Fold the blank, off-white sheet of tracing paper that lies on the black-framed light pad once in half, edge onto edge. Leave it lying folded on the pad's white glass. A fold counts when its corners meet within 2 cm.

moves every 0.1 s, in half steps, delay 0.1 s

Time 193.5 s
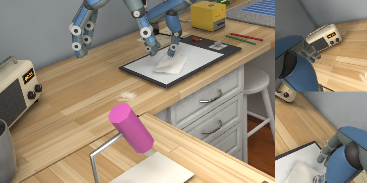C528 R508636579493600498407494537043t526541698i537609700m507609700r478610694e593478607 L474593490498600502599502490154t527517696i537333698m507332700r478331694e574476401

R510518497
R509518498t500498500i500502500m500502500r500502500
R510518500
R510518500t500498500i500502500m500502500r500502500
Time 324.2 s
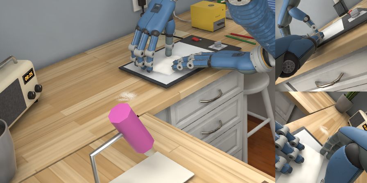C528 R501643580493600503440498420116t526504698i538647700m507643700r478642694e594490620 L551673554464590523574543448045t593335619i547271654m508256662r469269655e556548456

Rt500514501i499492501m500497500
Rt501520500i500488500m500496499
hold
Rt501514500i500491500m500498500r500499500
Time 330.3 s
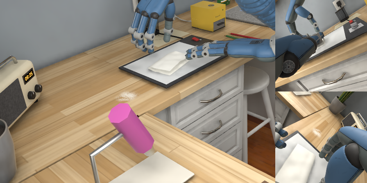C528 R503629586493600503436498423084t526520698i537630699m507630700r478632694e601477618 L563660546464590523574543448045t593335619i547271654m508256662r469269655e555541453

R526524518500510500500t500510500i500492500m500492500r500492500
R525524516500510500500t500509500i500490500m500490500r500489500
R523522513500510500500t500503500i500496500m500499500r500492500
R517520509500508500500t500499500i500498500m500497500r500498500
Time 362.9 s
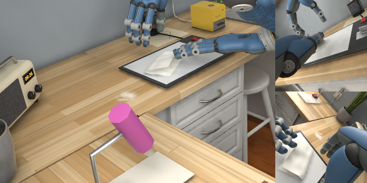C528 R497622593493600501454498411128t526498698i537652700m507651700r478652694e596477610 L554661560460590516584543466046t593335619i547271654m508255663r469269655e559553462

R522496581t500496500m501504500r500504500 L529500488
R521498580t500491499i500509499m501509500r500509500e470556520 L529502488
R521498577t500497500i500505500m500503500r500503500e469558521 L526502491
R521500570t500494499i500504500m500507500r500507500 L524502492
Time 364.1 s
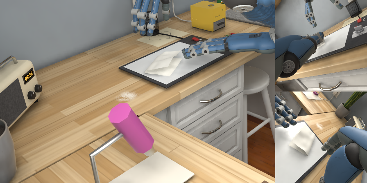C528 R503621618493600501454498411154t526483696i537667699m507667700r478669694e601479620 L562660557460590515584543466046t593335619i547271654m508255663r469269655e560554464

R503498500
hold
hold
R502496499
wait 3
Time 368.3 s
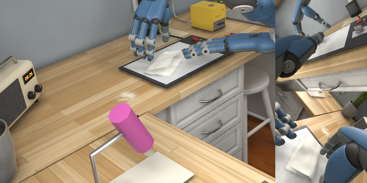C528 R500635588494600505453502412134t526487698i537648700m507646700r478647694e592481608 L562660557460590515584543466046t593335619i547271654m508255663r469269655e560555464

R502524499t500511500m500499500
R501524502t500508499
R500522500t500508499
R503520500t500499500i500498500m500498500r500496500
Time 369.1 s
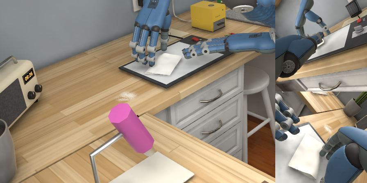C528 R499642588494600506453502412110t526507699i537642700m507642699r478642694e589487610 L562660557460590515584543466046t593335619i547271654m508255663r469269655e560555464

hold
Rm500503500
hold
hold
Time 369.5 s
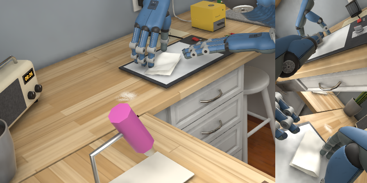C528 R499642588494600506453502412114t526505698i537645700m507645700r478646694e589487611 L562660557460590515584543466046t593335619i547271654m508255663r469269655e560555464

hold
hold
R504502502
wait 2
R503502500
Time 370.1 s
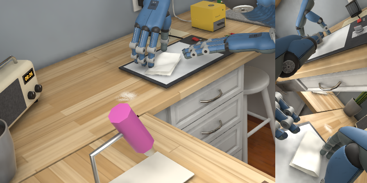C528 R499642588494600506453502412115t526505698i537645700m507645700r478646694e589487611 L562660557460590515584543466046t593335619i547271654m508255663r469269655e560555464

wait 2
R503504500
R503506500i501500499
hold
R504508502
R504508502
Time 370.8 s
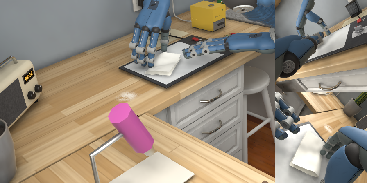C528 R499643588494600505453502412115t526505698i537645699m507645700r478646694e589488611 L562660557460590515584543466046t593335619i547271654m508255663r469269655e560555464

R504508502
hold
R504508502i500500501
R504510505
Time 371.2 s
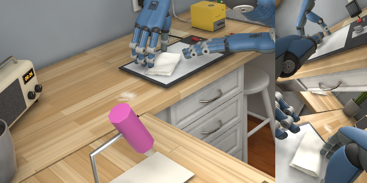C528 R499643588494600504453501412115t526505698i537645699m507645700r478646694e589488612 L562660557460590515584543466046t593335619i547271654m508255663r469269655e560555464

R505510506
R506510508
R508508511i501501500
R508508514
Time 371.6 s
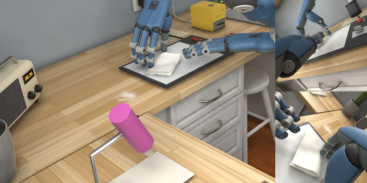C528 R499643588493600503453500412115t526505698i537645700m507645700r478646694e589489613 L562660557460590515584543466046t593335619i547271654m508255663r469269655e560555464

R509508516
R509508516
R511508517i500496501
R512508519
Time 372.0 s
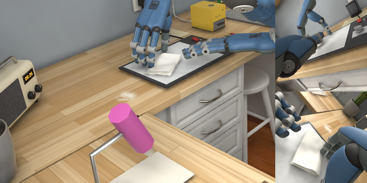C528 R500643590493600504453500412117t526505698i537650699m507645700r478646694e590489614 L562660557460590515584543466046t593335619i547271654m508255663r469269655e560555464

R511510522i500492501
R513510523i500490501
R513510523i500489501
R513510523i500488501
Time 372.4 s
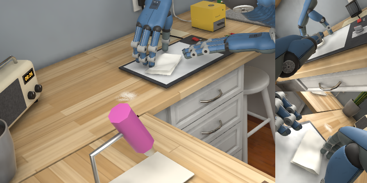C528 R501643591493600503453500412118t526504698i537651699m507645700r478646694e590489615 L562660557460590515584543466046t593335619i547271654m508255663r469269655e560555464

R513510523i500488501
R513510523i500487501
R513510523
R511510522i501488501
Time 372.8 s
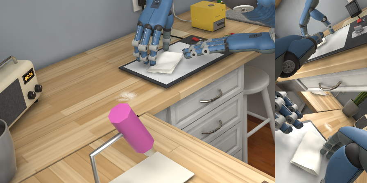C528 R502643594493600503453499412116t526504698i537648699m507645700r478646694e592489617 L562660557460590515584543466046t593335619i547271654m508255663r469269655e560555464

R511510522i501488501
R512510519
R511510517i500488501
R509512516
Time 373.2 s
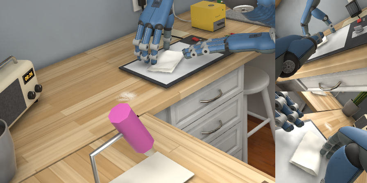C528 R502643595493600503453499412115t526504698i537646700m507645700r478646694e592489617 L562660557460590515584543466046t593335619i547271654m508255663r469269655e560555464

R509510516
hold
hold
Ri500489501
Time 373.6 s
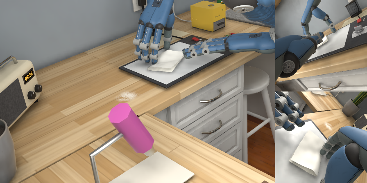C528 R503643596493600502453499412115t526504698i537645700m507645700r478646694e592489618 L562660557460590515584543466046t593335619i547271654m508255663r469269655e560555464

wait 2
R506508508
R506502508
R505494506
R505486506t500499500i500492501m500502500r500502500
R502476503i500496500
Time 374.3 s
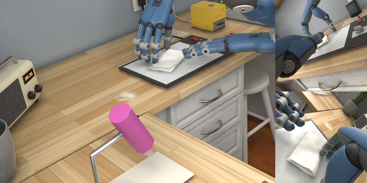C528 R503642597494600504453500412111t526504698i537637701m507645700r478646694e592487616 L562660557460590515584543466046t593335619i547271654m508255663r469269655e560555464

R501464502t500497500i500504500m500503500r500503500
R497456500i500510499
R497456502t500497500i500511499m500502500r500502500
R492456506i500508499e466522465
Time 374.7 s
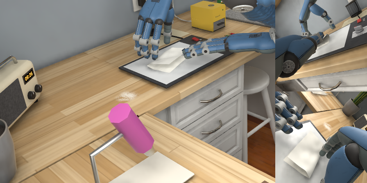C528 R503636597494600505453502412119t526502698i537645700m507648700r478649694e594483613 L562660557460590515584543466046t593335619i547271654m508255663r469269655e560555464

R489460506m500501500r500501500e463526468
R485462507i500502500e461530469
R486466505e457534467
R489474506e456538468
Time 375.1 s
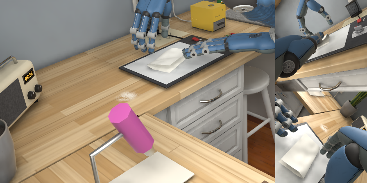C528 R501631598494600505453502412123t526500698i537649700m507649700r478650694e594480611 L562660557460590515584543466046t593335619i547271654m508255663r469269655e560554464

R492482506e455542474
Re455546477
R498494501
hold
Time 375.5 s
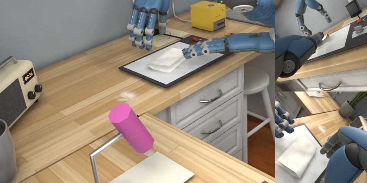C528 R499628599494600505453502412123t526500698i537649700m507649700r478650694e594479610 L562660557460590515584543466046t593335619i547271654m508255663r469269655e560554464

hold
R503498500
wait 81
R502500499
R499500498r500499500 L503502500
R496500495498502501500t500504500i500498500m500499500 L503506500
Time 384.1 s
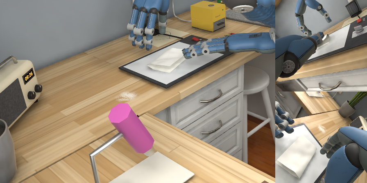C528 R499628598494600506453502412123t526500698i537649700m507649700r478650694e595479609 L562660557460590515584543466046t593335619i547271654m508255663r469269655e560555464

R494498492t500503500i500497500m500498500r500497500 L503508500
R492500489497504500500t501507501i500496501r500498500 L504512499500502500500
R490500487499506498500t500502500i500497500m500497500r500497500 L506514498500504500500
R488504484499506498500t500505500i500497500m500499500r500498500 L506518495500506500500
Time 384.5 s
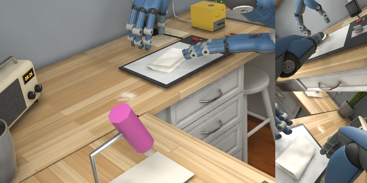C528 R498628598494600505452501412117t526504698i537647700m507647700r478648694e594479609 L562661557460590515584543466046t593335619i547271654m508255663r469269655e560555464

R488506484500506500500t500510500i500494500m500497500r500496500 L504520492500508500500
R488510484498506501500t500499500i499500500m500499500 L502520489500510500500
R489512486497508500500t500506500i500495500m500495500r500495500 L502520486499512498500
R492516486497508500500t500498500i500498500m500497500r500497500 L501520484499516498500
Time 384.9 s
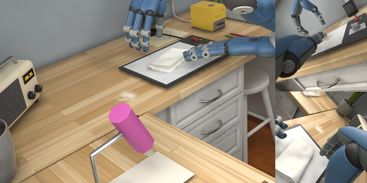C528 R496629595495600504449501414106t527512698i537642700m507645700r478644694e592480607 L562664556461590517582543462046t593335619i547271654m508255663r469269655e560555463

R492518486497508500500t500503500i500499500m500499500r500496500 L499522483499516498500
R495522486497508500500t500512500i500494500m500497500r500497500 L499520483502516499500
R496524488497508500500t500502500i500496500m500495500r500495500 L498520481502516499500
R498526491497508500500t500501500 L498516484502516499500
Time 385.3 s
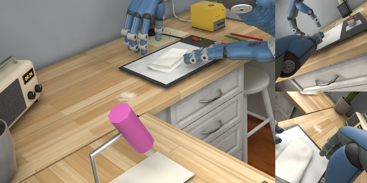C528 R494632593496600503446501416102t527513698i537639700m507642700r478640694e590482606 L562667554462591519579542455046t593335619i547271654m508255663r469269655e558553460

R501528494497508500500t500499500i500497500m500495500r500495500 L496516485499514498500
R504528495497508500500m500495500 L496514491499510498500
R505530496497508500500t500503500i500498500m500499500r500496500 L495514496499508498500
R508526497497508500500t500512499i500494499m500497499e458566494 L494514499
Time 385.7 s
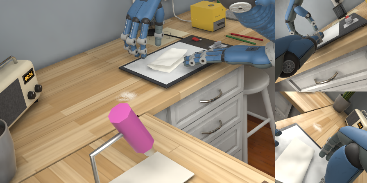C528 R494636592498600502443500418093t527516699i537634700m507636700r478634694e588485607 L562669552465591523575542449046t593335619i547271654m508255663r469269655e557551456

R508524497497508500500t500503500i500496500m500495500r500496500e458564494 L494512502
R509520496m500495500e460562493 L494510505e494510479
R509520498499506498500t500498500i500499500m500495500e459560489 L495508506
R508516497t500503500i500498500m500501500e459558486 L495508506
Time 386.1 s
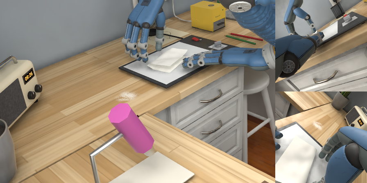C528 R495640591499600500439499420082t527522698i537629700m507631699r478630694e588487609 L560671553465591523574541447046t593335619i547271654m508255663r469269655e556551455

R508514497500504500500t500501500m500498500r500499500e459556483 L496506505
R506508498498504501500t500504500i500497500m500498500e461552482 L498504504
Rt500499500i501500500m500498500
R504502502 L501502502
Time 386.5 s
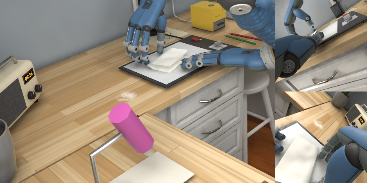C528 R496643590499600500438499422079t527523698i537627700m507629699r478629694e588489610 L559672554466591523574541447046t593335619i547271654m508255663r469269655e556552454

Ri500501500
R503502500 L502502499
hold
R503500500
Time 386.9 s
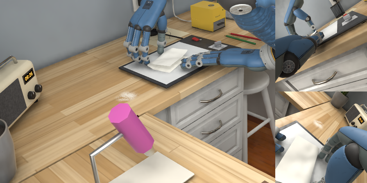C528 R496643590499600499437499422079t527522698i537628700m507628699r478629694e588489611 L559672554466591523574541447046t593335619i547271654m508255663r469269655e556552454

hold
L503502500501500502500
L501504502
L500504503504500502500
L498506504
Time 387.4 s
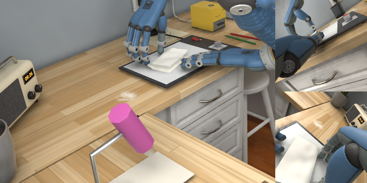C528 R496643590499600499437499422079t527522698i537628700m507628699r478629694e588489611 L559672554465591524574542448046t593335619i547271654m508255663r469269655e556553455

L496504505
L496504505
L495502506
L492502506
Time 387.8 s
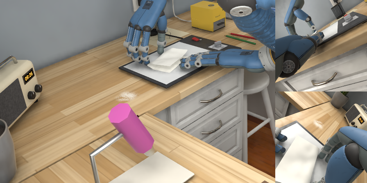C528 R496643590499600499437499422079t527522698i537628700m507628699r478629694e588489611 L558672555465590525574543448046t593335619i547271654m508255663r469269655e556554455

L490502507
L489502508
L487502510
L484502512
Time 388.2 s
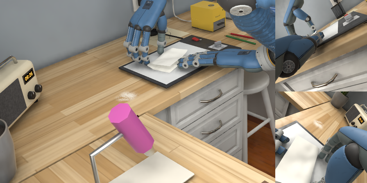C528 R496643590499600499437499422079t527522698i537628700m507628699r478629694e588489611 L556672557465590524574543448046t593335619i547271654m508255663r469269655e556553455

L481502512
L481502512
L481500512
L483500513
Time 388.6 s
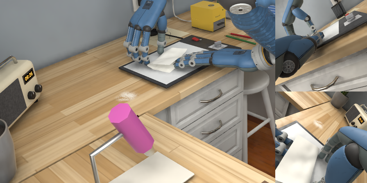C528 R496643590499600499437499422079t527522698i537628700m507628699r478629694e588489611 L553673559465590524574543448046t593335619i547271654m508255663r469269655e556552455

L484500512
hold
hold
hold
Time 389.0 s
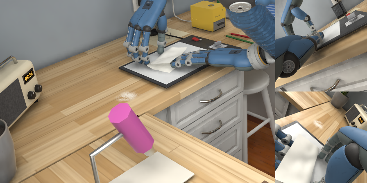C528 R496643590499600499437499422079t527522698i537628700m507628699r478629694e588489611 L550672561465590524574543448046t593335619i547271654m508255663r469269655e557551455

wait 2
L498500501498500501500
L495500504
L492500506
L490500507
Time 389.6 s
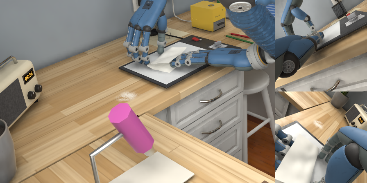C528 R496643590499600499437499422079t527522698i537628700m507628699r478629694e588489611 L550672561465590524574543448046t593335619i547271654m508255663r469269655e557551456

L489500506
L489500508
L489502508
L487502510e497510490
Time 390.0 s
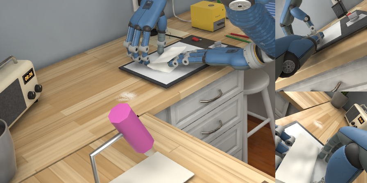C528 R496643590499600499437499422079t527522698i537628700m507628699r478629694e588489611 L547672562465590524574543448046t593335619i547271654m508255663r469269655e557550456

L486502508500500500500e497510490
L486500508e497510490
L489500508e497508490
L490500507
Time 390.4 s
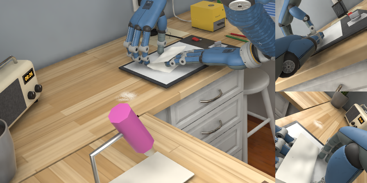C528 R496643590499600499437499422079t527522698i537628700m507628699r478629694e588489611 L545673564465591523574542448046t593335619i547271654m508255663r469269655e557550456

L492500506
L494502505
hold
hold
